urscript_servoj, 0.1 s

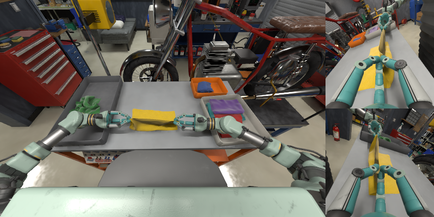R joints 25 54 -53 114 137 -33 24, 401 -73 988, 20 96 -18, 97 -22 -12, 0, tips 0 -9 148, 3 5 147, -5 6 146. L joints 14 56 -30 100 155 -67 25, 411 187 989, 12 -98 -18, -98 -15 12, 0, tips 0 8 148, 5 -3 147, -5 -4 148. Torso joints 457. Base. Head 0 52. Camera 100 0 1486, 61 0 -79, 0 -100 0
servoj([0.4358, 0.9360, -0.9332, 1.9892, 2.3875, -0.5799, 0.4207]) # right
rq_move(255) # right
set_thumb([0.000, -0.009, 0.148]) # right
set_index([0.003, 0.005, 0.147]) # right
set_middle([-0.005, 0.006, 0.146]) # right
servoj([0.2497, 0.9757, -0.5306, 1.7397, 2.7051, -1.1765, 0.4402]) # left
rq_move(255) # left
set_thumb([0.000, 0.008, 0.148]) # left
set_index([0.005, -0.003, 0.147]) # left
set_middle([-0.005, -0.004, 0.148]) # left
set_torso([0.457])
set_base([0.000, 0.000, 0.0000])
set_head([0.0000, 0.9067])

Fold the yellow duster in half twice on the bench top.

servoj([0.3933, 0.9413, -0.8982, 2.0149, 2.3795, -0.6460, 0.3174]) # right
rq_move(238) # right
set_thumb([0.000, 0.009, 0.138]) # right
set_index([-0.014, -0.008, 0.134]) # right
set_middle([0.012, -0.007, 0.134]) # right
servoj([0.2485, 0.9653, -0.5188, 1.7301, 2.7244, -1.2901, 0.3483]) # left
rq_move(232) # left
set_thumb([0.000, -0.011, 0.137]) # left
set_index([-0.015, 0.008, 0.133]) # left
set_middle([0.015, 0.009, 0.133]) # left
set_head([-0.0010, 0.9068])
